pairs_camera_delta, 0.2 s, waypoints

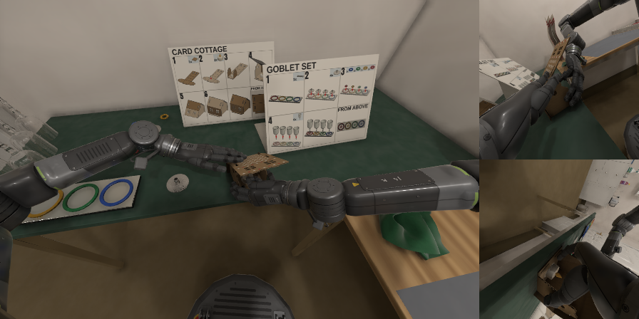R 47 69 524, -24 -39 89, -89 46 -4, 92, tips 14 -4 124, 21 87 125, 4 120 123, -12 106 122, -21 39 60. L -75 54 514, 43 74 52, -90 36 23, 35, tips 56 -103 75, 30 -151 86, 3 -156 99, -18 -144 98, -40 -122 87. Base. Head 3 40. Camera 474, -1 -64 -77

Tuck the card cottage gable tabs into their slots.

R: position x=+1 y=+4 z=+5 rotation rx=-0.3 ry=+0.8 rz=-0.5 grip=+4 thumb thumb_x=+0 thumb_y=+0 thumb_z=+0 index index_x=+7 index_y=+12 index_z=-1 middle middle_x=+0 middle_y=-1 middle_z=+1 ring ring_x=+0 ring_y=-1 ring_z=+0 little little_x=+0 little_y=+0 little_z=+0 | L: position x=+1 y=+4 z=+2 rotation rx=+0.1 ry=-0.7 rz=+1.8 grip=-3 thumb thumb_x=+0 thumb_y=+0 thumb_z=+0 index index_x=+1 index_y=+1 index_z=+1 middle middle_x=+1 middle_y=+4 middle_z=+4 ring ring_x=+0 ring_y=+0 ring_z=+0 little little_x=+0 little_y=-1 little_z=-2 | base forward=+0 left=+0 turn_left=+0.0
